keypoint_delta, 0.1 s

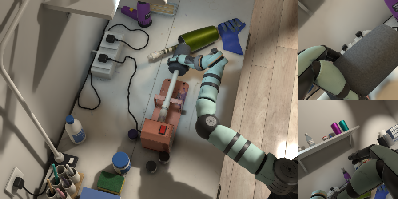R 521 1259 928, -98 5 -18, -19 -29 94, 81, tips 13 -10 103, 18 89 104, 3 89 105. L 45 1473 998, -37 91 20, 88 41 -23, 70, tips 11 3 105, 18 -83 106, 3 -77 106. Camera 1566, -5 87 49, 100 5 0

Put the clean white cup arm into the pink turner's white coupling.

R500500500501500500501499499 L501509504484495491511507488t503456497i499528502m500515497
